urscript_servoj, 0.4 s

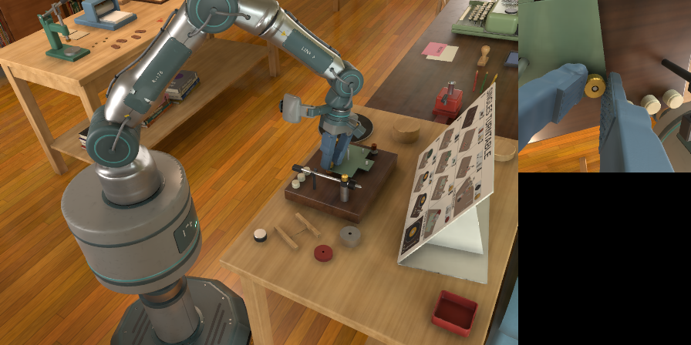R joints -22 40 95 -7 58 -110, 535 180 71, -16 -17 -97, -67 -70 24, 18. Torso joints 138. Base. Camera 662 -810 876, -24 73 -63, 97 23 -10
servoj([-0.3874, 0.6991, 1.6512, -0.1156, 1.0086, -1.9206])
rq_move(204)
set_torso([0.138])
set_base([0.000, 0.000, 0.0000])

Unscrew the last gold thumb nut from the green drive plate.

servoj([-0.4379, 0.6420, 1.7814, -0.3295, 0.8024, -2.6755])
rq_move(220)
set_base([0.000, 0.000, 0.0004])
